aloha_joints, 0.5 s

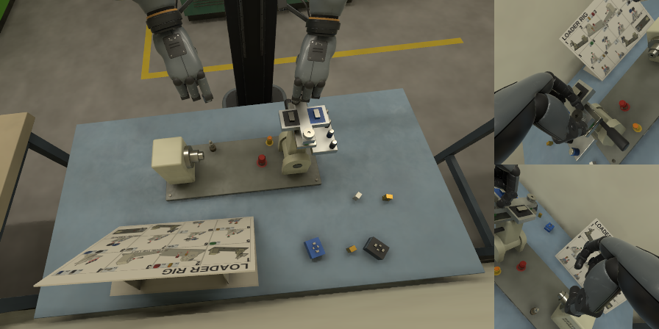R joints 89 92 -85 122 -101 51 -138, 500 -171 317, 0 0 -100, 97 26 0, 17, tips 17 23 107, 26 69 109, 6 44 75, -13 40 66. L joints 61 65 -66 134 45 -72 70, 510 65 277, 0 0 -100, -96 29 0, 8, tips 17 -28 123, 25 -62 125, 6 -44 70, -13 -41 61. Torso joints 689. Base. Camera 881 -75 752, -40 -1 -92, 10 99 -5
[1.061, 1.134, -1.158, 2.336, 0.785, -1.261, 1.223, 0.09, 0.017, -0.028, 0.123, 0.025, -0.062, 0.125, 0.006, -0.044, 0.070, -0.013, -0.041, 0.061, 1.558, 1.606, -1.487, 2.132, -1.756, 0.887, -2.401, 0.18, 0.017, 0.023, 0.107, 0.026, 0.069, 0.109, 0.006, 0.044, 0.075, -0.013, 0.040, 0.066, 0.689, 0.000, 0.000, 0.000]

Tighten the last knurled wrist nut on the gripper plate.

[1.119, 1.211, -1.092, 2.158, 1.524, -0.895, -0.001, 0.00, 0.018, -0.040, 0.120, 0.024, -0.051, 0.122, 0.006, -0.044, 0.066, -0.013, -0.041, 0.057, 1.557, 1.603, -1.487, 2.127, -1.756, 0.887, -2.404, 0.17, 0.017, 0.023, 0.107, 0.026, 0.069, 0.109, 0.006, 0.044, 0.074, -0.013, 0.040, 0.067, 0.689, 0.000, 0.000, 0.000]
